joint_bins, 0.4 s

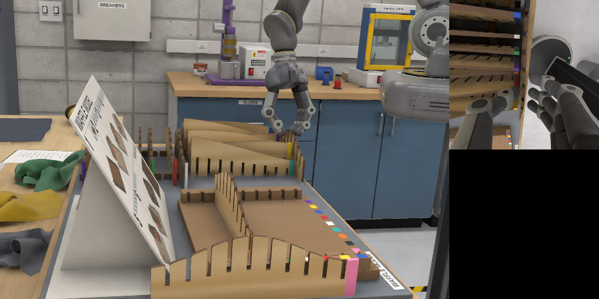R joints 6 24 -7 133 6 40 119, 390 -47 112, -15 15 -98, -92 -39 8, 16, tips 0 -20 176, 30 19 178, 0 18 178, -30 18 178. Torso joints 863. Base. Camera 275 1353 428, 19 -94 -27, -98 -21 5

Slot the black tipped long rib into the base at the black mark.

128 129 128 128 129 126 128 26 128 128 128 128 128 128 128 128 128 128 128 128 128 128 128 128
